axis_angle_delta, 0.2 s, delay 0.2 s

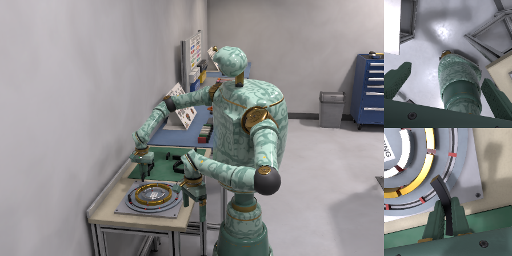R 459 -255 927, 0 0 -100, 88 -48 0, 12. L 337 297 1024, 0 0 -100, 27 -96 0, 110. Base. Camera 634 1437 1804, -24 -91 -35, -96 26 -3

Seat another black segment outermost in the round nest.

right position: 3.1 9.5 0.1; rotation: -0.01 0.00 1.00 26.7; gripper: 0.0
left position: 0.0 0.0 0.0; rotation: -0.99 -0.14 -0.02 0.1
